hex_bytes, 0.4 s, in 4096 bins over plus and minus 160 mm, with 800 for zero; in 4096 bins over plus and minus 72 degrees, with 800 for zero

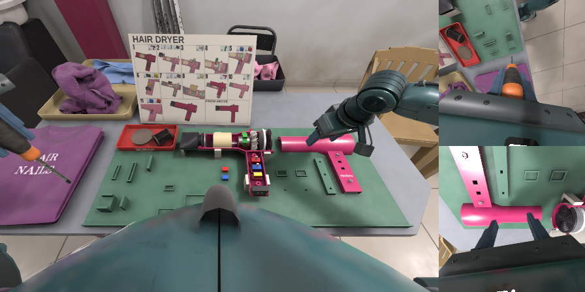R 295 405 346, -1 96 28, -97 5 -22, 61. L -332 225 190, 0 100 1, -50 1 -86, 29. Base. Head 0 52. Camera 509, 0 78 62, 100 0 0

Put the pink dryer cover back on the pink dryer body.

9754E298A82576C933711800800800800800800FFF800800800800800
